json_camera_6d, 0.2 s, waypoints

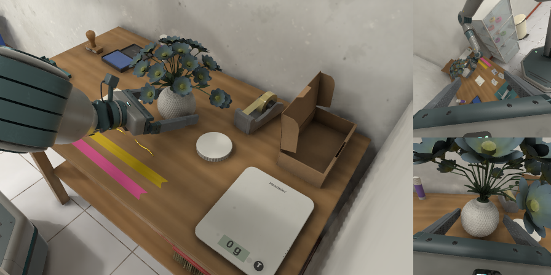R -75 -87 827, 76 -18 63, 60 59 -55, 128. L -544 -457 712, 52 86 1, -85 51 8, 128. Camera 583, 2 -69 -72
{"right": {"position": [-0.075, -0.087, 0.827], "rotation": [0.271, -0.789, -0.552, 0.597, 0.588, -0.546], "gripper": 0.128}, "left": {"position": [-0.544, -0.457, 0.712], "rotation": [-0.063, 0.044, -0.997, -0.855, 0.513, 0.076], "gripper": 0.128}}

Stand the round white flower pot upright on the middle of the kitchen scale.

{"right": {"position": [-0.067, -0.090, 0.834], "rotation": [0.274, -0.789, -0.550, 0.596, 0.588, -0.547], "gripper": 0.128}, "left": {"position": [-0.545, -0.457, 0.712], "rotation": [-0.064, 0.044, -0.997, -0.854, 0.514, 0.077], "gripper": 0.128}}
